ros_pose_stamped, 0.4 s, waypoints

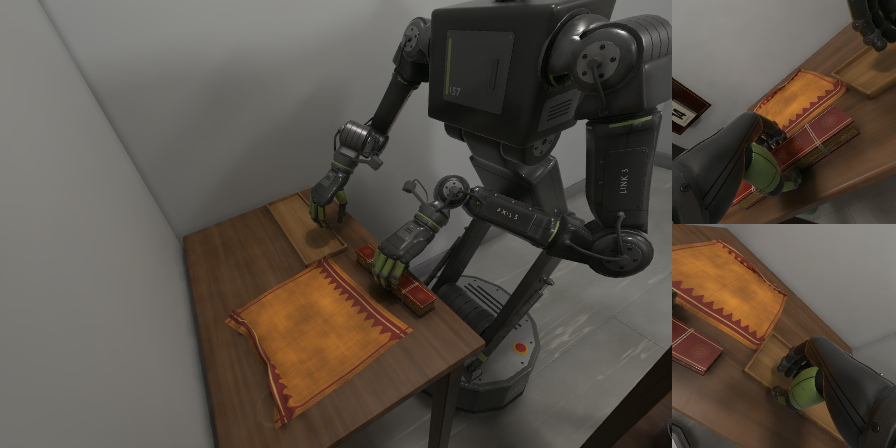R 417 -115 64, 0 0 -100, 100 8 0, 20, tips 15 29 124, 21 65 125, 4 64 125, -13 65 121, -27 67 109. L 388 91 25, 26 1 -96, -96 -3 -26, 42, tips 17 -13 124, 21 -70 125, 4 -69 126, -12 -69 121, -28 -67 109. Base. Camera 652 504 549, -29 -75 -60, -88 45 -14
right_pose: {position: {x: 0.4175, y: -0.1150, z: 0.0641}, orientation: {x: 0.679, y: 0.734, z: -0.002, w: 0.001}}
right_gripper: {position: 0.0204}
right_thumb: {thumb_x: 0.0148, thumb_y: 0.0291, thumb_z: 0.1245}
right_index: {index_x: 0.0212, index_y: 0.0646, index_z: 0.1254}
right_middle: {middle_x: 0.0039, middle_y: 0.0643, middle_z: 0.1252}
right_ring: {ring_x: -0.0125, ring_y: 0.0653, ring_z: 0.1214}
right_little: {little_x: -0.0274, little_y: 0.0672, little_z: 0.1091}
left_pose: {position: {x: 0.3879, y: 0.0909, z: 0.0247}, orientation: {x: -0.712, y: 0.690, z: -0.091, w: 0.097}}
left_gripper: {position: 0.0415}
left_thumb: {thumb_x: 0.0167, thumb_y: -0.0126, thumb_z: 0.1244}
left_index: {index_x: 0.0213, index_y: -0.0696, index_z: 0.1255}
left_middle: {middle_x: 0.0037, middle_y: -0.0687, middle_z: 0.1256}
left_ring: {ring_x: -0.0122, ring_y: -0.0689, ring_z: 0.1214}
left_little: {little_x: -0.0279, little_y: -0.0669, little_z: 0.1088}
base: {forward: 0.0000, left: 0.0000, turn_left: 0.000}

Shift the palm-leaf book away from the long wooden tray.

right_pose: {position: {x: 0.4175, y: -0.1149, z: 0.0641}, orientation: {x: 0.679, y: 0.734, z: -0.002, w: 0.001}}
right_gripper: {position: 0.0203}
right_thumb: {thumb_x: 0.0148, thumb_y: 0.0294, thumb_z: 0.1244}
right_index: {index_x: 0.0211, index_y: 0.0641, index_z: 0.1249}
right_middle: {middle_x: 0.0039, middle_y: 0.0637, middle_z: 0.1259}
right_ring: {ring_x: -0.0125, ring_y: 0.0650, ring_z: 0.1212}
right_little: {little_x: -0.0272, little_y: 0.0670, little_z: 0.1091}
left_pose: {position: {x: 0.3855, y: 0.0905, z: 0.0258}, orientation: {x: -0.712, y: 0.690, z: -0.091, w: 0.097}}
left_gripper: {position: 0.0585}
left_thumb: {thumb_x: 0.0168, thumb_y: -0.0029, thumb_z: 0.1245}
left_index: {index_x: 0.0213, index_y: -0.0835, index_z: 0.1257}
left_middle: {middle_x: 0.0037, middle_y: -0.0834, middle_z: 0.1259}
left_ring: {ring_x: -0.0123, ring_y: -0.0803, ring_z: 0.1216}
left_little: {little_x: -0.0279, little_y: -0.0821, little_z: 0.1088}
